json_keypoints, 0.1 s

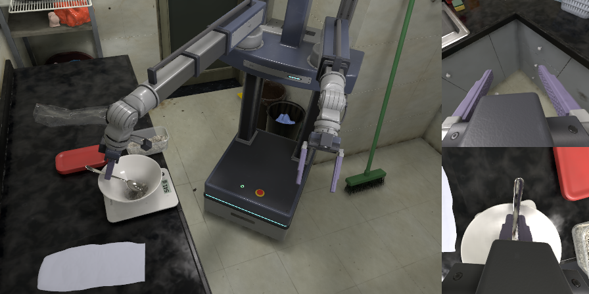R 829 -295 114, 13 -28 -95, -91 -42 0, 8. L 666 279 203, 81 14 -57, 17 -99 0, 80. Camera 1329 259 901, -67 -27 -69, -41 91 5
{"right": {"points": [813.5, -260.6, 227.6, 841.8, -288.8, 113.6, 816.2, -300.6, 113.6]}, "left": {"points": [569.5, 262.0, 272.1, 675.0, 229.4, 203.4, 657.8, 327.9, 203.0]}}

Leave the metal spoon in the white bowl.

{"right": {"points": [813.4, -260.8, 227.5, 846.7, -286.5, 113.4, 811.1, -303.1, 113.5]}, "left": {"points": [569.5, 262.0, 271.9, 675.0, 229.4, 203.3, 657.8, 327.9, 203.0]}}
